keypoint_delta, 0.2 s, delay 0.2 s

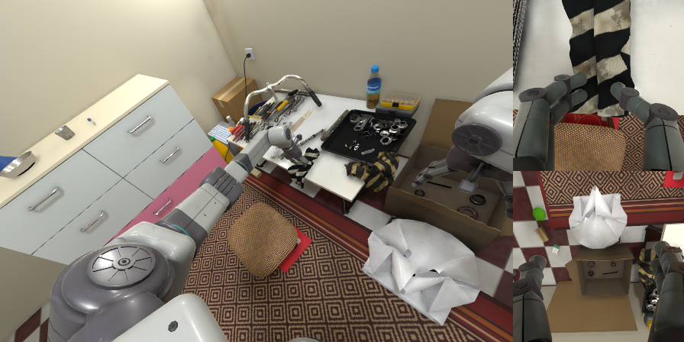R 276 477 236, 0 100 0, -70 0 71, 126, tips 0 -75 146, 12 74 147, -12 74 147. L -51 739 668, 17 97 17, 70 0 -72, 28, tips 0 24 146, 12 -22 147, -12 -22 147. Camera 1135, -27 71 65, 94 35 0

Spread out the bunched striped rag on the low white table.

R500499500500501499500501499 L501509501499500500499499500i500500500m500500500
